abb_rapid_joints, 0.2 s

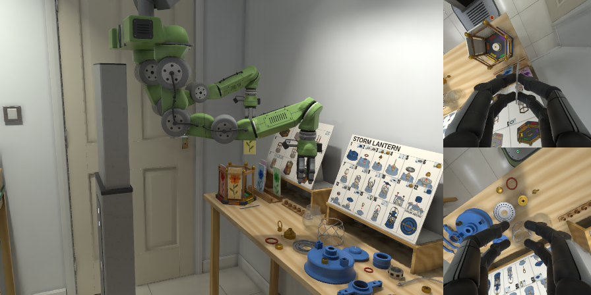R joints 24 3 67 41 57 -142 -28, 522 -388 1051, 1 3 -100, 49 87 3, 24, tips 19 -20 146, 18 20 146, -18 20 146, -18 -20 146. L joints 2 25 75 13 61 -148 -62, 609 214 1169, 0 -1 -100, 50 87 -1, 0, tips 18 6 145, 18 -6 146, -18 -6 145, -18 6 145. Torso joints 840. Base. Camera -288 -1466 1431, 39 90 -20, 92 -40 2
T_ROB_R: MoveAbsJ [24.3,3.0,66.5,40.5,57.5,-142.3,-28.4], vmax, fine, tool0;
T_ROB_R: g_MoveTo 23.6;
T_ROB_R: Set_thumb [18.7,-19.6,146.2];
T_ROB_R: Set_index [18.4,20.0,146.3];
T_ROB_R: Set_middle [-18.4,20.0,146.2];
T_ROB_R: Set_ring [-18.4,-20.4,146.2];
T_ROB_L: MoveAbsJ [2.2,24.7,75.0,13.0,60.7,-147.5,-61.8], vmax, fine, tool0;
T_ROB_L: g_MoveTo 0.0;
T_ROB_L: Set_thumb [18.4,5.6,145.3];
T_ROB_L: Set_index [18.4,-6.2,146.0];
T_ROB_L: Set_middle [-18.4,-6.3,145.2];
T_ROB_L: Set_ring [-18.4,5.7,145.2];
Set_torso [839.8];
Set_base [0.0,0.0,0.0];

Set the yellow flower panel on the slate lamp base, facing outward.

T_ROB_R: MoveAbsJ [24.3,3.1,67.3,40.1,58.1,-143.0,-27.9], vmax, fine, tool0;
T_ROB_R: g_MoveTo 23.9;
T_ROB_R: Set_thumb [18.7,-19.7,145.9];
T_ROB_R: Set_middle [-18.4,21.0,146.1];
T_ROB_R: Set_ring [-18.4,-20.5,146.1];
T_ROB_L: MoveAbsJ [-2.6,20.7,83.9,9.4,64.3,-151.7,-35.3], vmax, fine, tool0;
T_ROB_L: Set_thumb [18.4,-24.5,123.4];
T_ROB_L: Set_index [18.4,37.4,109.6];
T_ROB_L: Set_middle [-18.4,35.5,111.0];
T_ROB_L: Set_ring [-18.4,-35.9,111.1];
Set_torso [835.1];
